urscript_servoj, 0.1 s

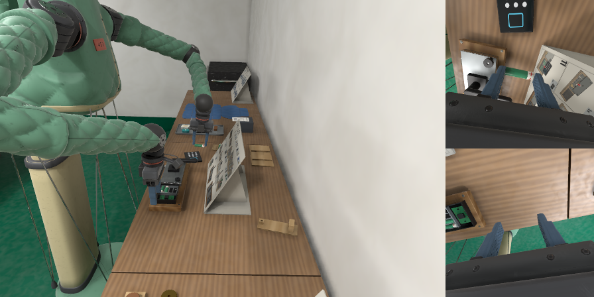R joints 56 79 -99 137 -127 68 -113, 398 -361 182, 0 0 -100, 0 -100 0, 60. L joints 64 49 -102 123 -117 75 -13, 510 161 143, -10 0 -100, 99 -3 -10, 49. Torso joints 933. Base. Camera 603 -1183 745, 1 91 -42, 100 0 3
servoj([0.9846, 1.3769, -1.7286, 2.3990, -2.2252, 1.1877, -1.9807]) # right
rq_move(116) # right
servoj([1.1222, 0.8507, -1.7819, 2.1414, -2.0433, 1.3116, -0.2207]) # left
rq_move(142) # left
set_torso([0.933])
set_base([0.000, 0.000, 0.0000])

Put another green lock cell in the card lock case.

servoj([0.9848, 1.3776, -1.7284, 2.4006, -2.2255, 1.1881, -1.9801]) # right
servoj([1.1553, 0.7303, -1.8117, 2.1400, -2.0220, 1.3638, -0.3860]) # left
rq_move(164) # left
set_base([0.000, 0.000, -0.0001])
